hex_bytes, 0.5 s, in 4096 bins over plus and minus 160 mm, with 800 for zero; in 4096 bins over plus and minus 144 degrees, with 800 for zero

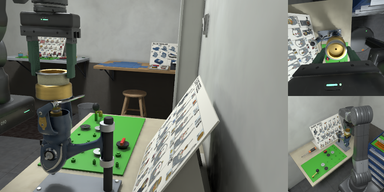R -195 88 525, 0 100 0, -99 0 14, 71. Base. Camera 373, 1 25 97, 100 -5 0

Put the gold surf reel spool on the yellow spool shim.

7F980585C800800800677800800800
